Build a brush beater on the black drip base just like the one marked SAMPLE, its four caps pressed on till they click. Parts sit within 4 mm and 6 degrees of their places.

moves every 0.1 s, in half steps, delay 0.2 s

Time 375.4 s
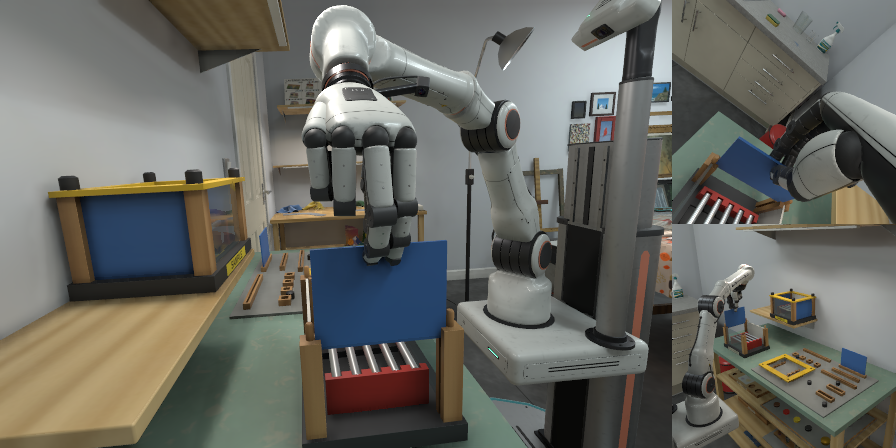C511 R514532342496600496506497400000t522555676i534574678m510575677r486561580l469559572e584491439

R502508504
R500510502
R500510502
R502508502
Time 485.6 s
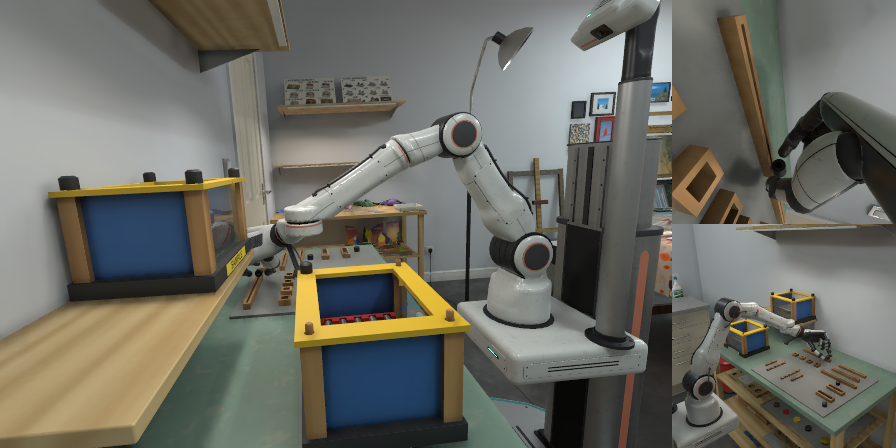C511 R438586487491562578400496492018t521539676i522595678m509562597r486556587l469556579e572493459

Rm500500503r500500503l500500502
Rm500500503l500500502
Rm500500503r500501502l500500502
R502498502496500500500m500500503r500501502l501500502
R502498502492500501500m499501503l501500502
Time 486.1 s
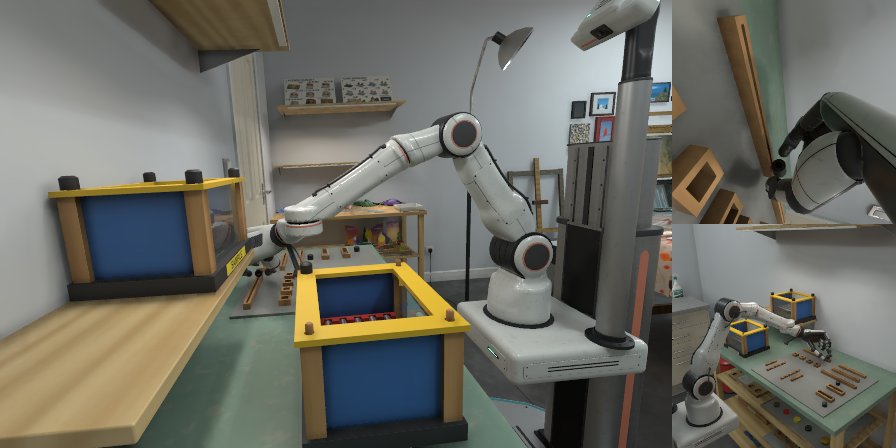C511 R438586487491562578400496492018t521538676i522595678m509561602r486556592l469556582e572493459

R502496504486502499500
R502492506478502498500l500499501
R501490508474502498500m500500501
R501492510470502500500
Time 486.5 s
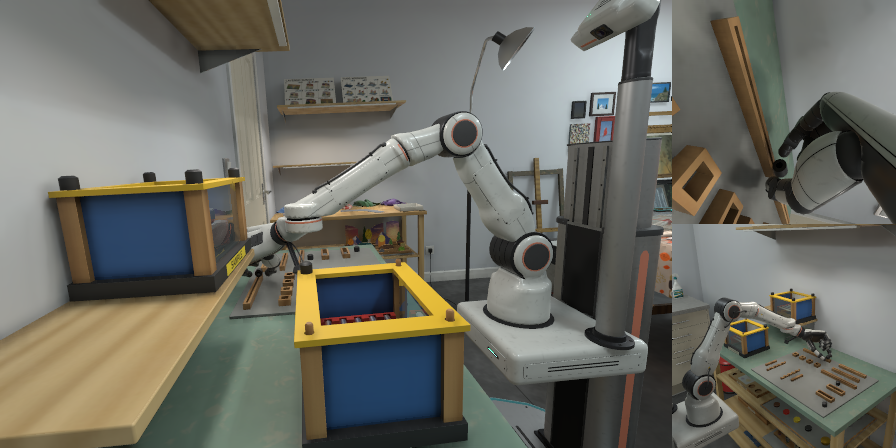C511 R438586487492568573400496493018t521538676i522595678m509562605r486557594l470556584e573492460

R501494508468500498500
R501490510468500498500
R501490510468500498500
R503494510466500499500
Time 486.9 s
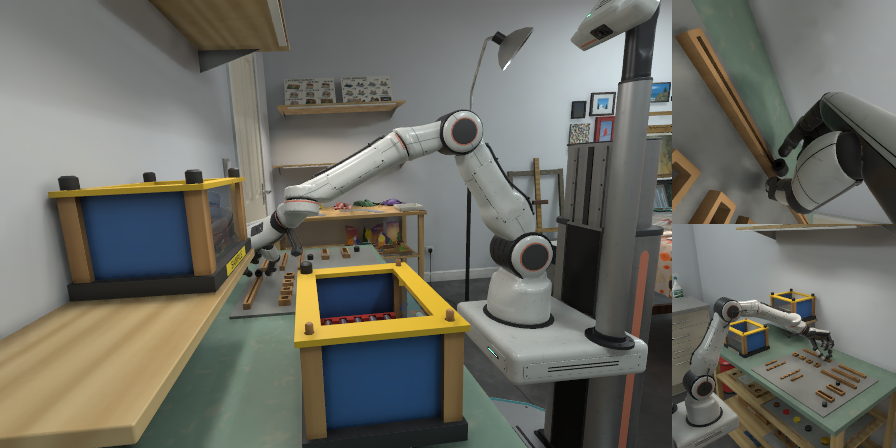C511 R438585486494583556400496495018t521538676i522595678m509561605r486557594l470555585e575491464

R501494510466500501500
R501496512468500498500
R501496512468500498500
R503496510466502499500
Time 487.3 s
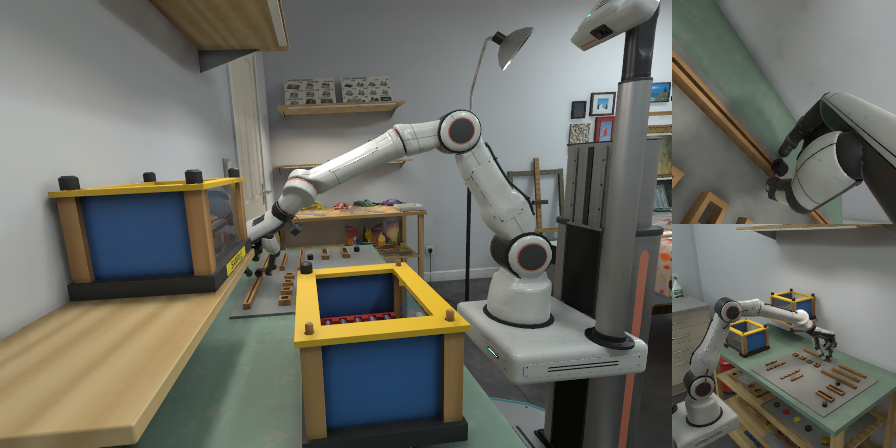C511 R438584486495594535400496496018t521538676i522595678m509561605r486557594l470555585e575491469

R503496510466502499500
R503498510468500498500
R503500510468500498500
R501500510466500499500
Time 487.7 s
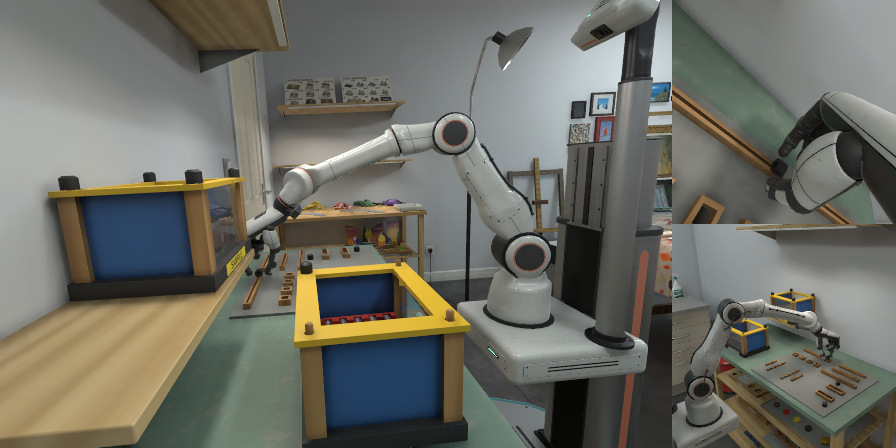C511 R438583486497599512400497497018t521538676i522595678m509561605r486557594l470555585e574492474

R501500510466500499500
R503502512466500499500
R503502510468500498500
R501502510468500496500
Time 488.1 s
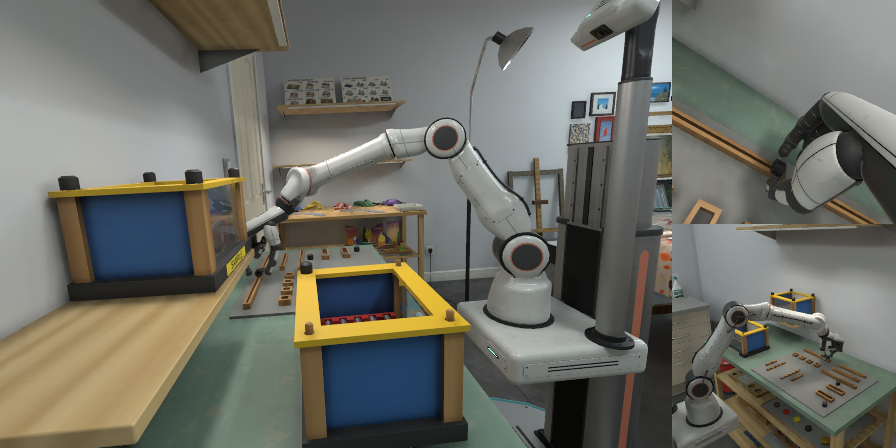C511 R438582487498599488400497498018t521538676i522595678m509561605r486557594l470555585e571495480

R501504510468500496500
R503506510466500499500
R503504508466500499500
R503504508468500498500
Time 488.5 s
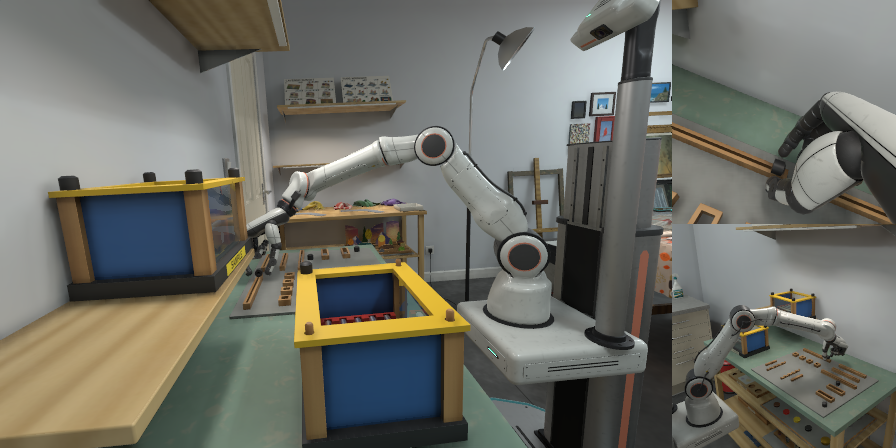C511 R438581487500594465400499498018t521538676i522595678m509561605r486557594l470555585e566500486

R503504508470500498500
R501504508474502498500
R500502506480502499500
R502500502486500499500
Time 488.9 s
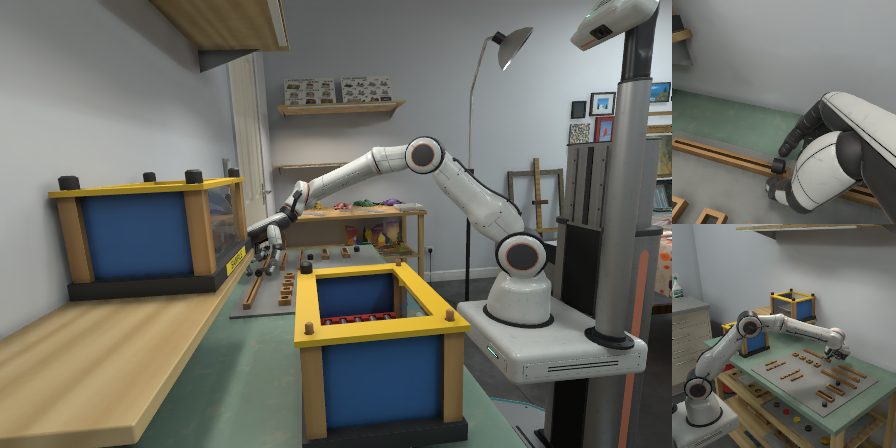C511 R438580488501583444400500498018t521538676i522595678m509561605r486557594l470555585e562505492

R504500500490500499500
R502500500
hold
hold
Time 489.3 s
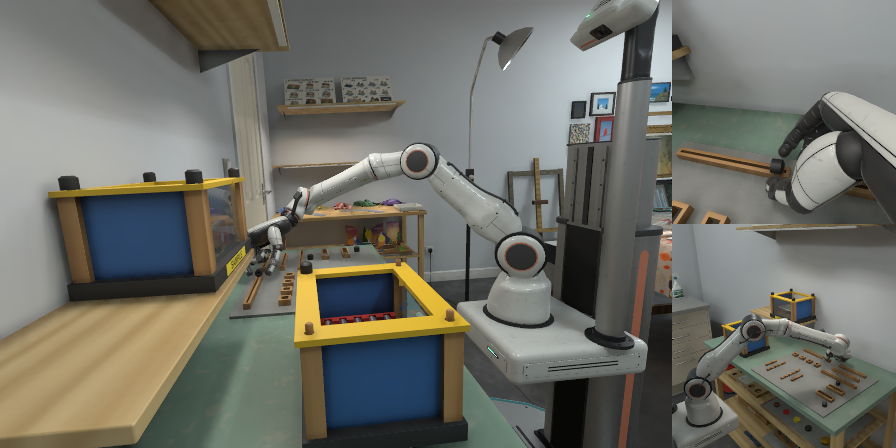C511 R438580488501577436400500499018t521538676i522595678m509561605r486557594l470555585e561507494

hold
hold
hold
R502498496
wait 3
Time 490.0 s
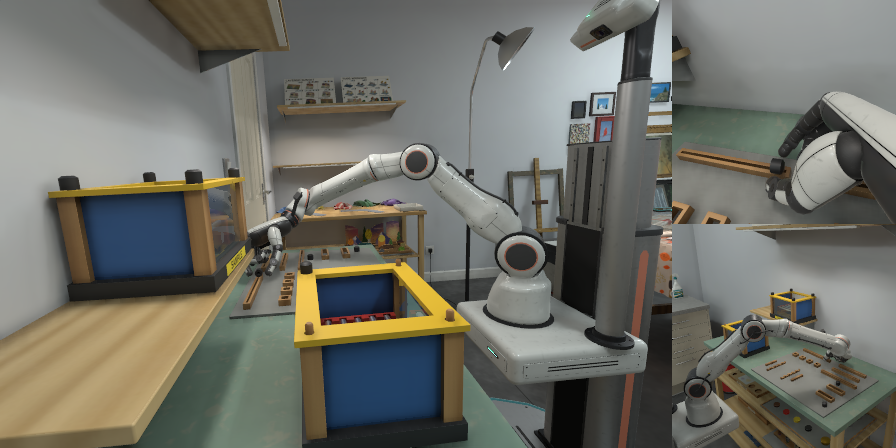C511 R438580488501577436400500499018t521538676i522595678m509561605r486557594l470555585e561507494

Rt500504500i500495500
hold
Rt500504500i500495500
Rt500503500i500495500
Rt500503500i500495500
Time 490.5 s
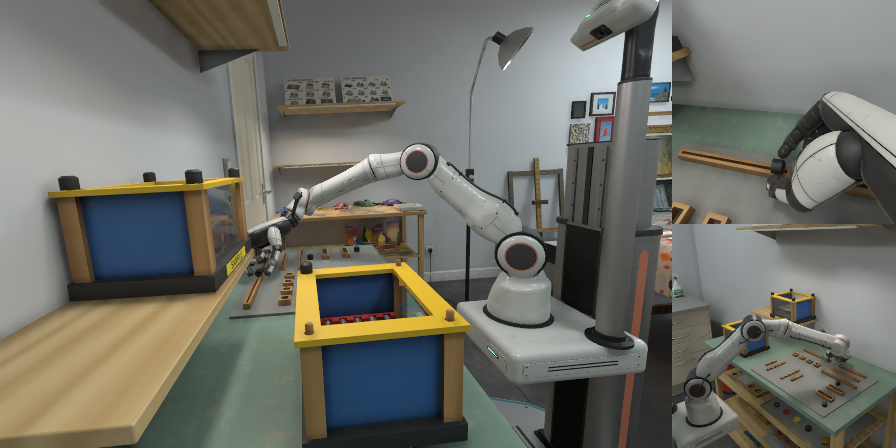C511 R438580488501577436400500499013t521542676i522591678m509561605r486557594l470555585e561507494

Rt500503500i500494500
Rt500503500i500494500
Rt500499500i500498499
Rt500504499i501495498m500500499r500500499l500500499
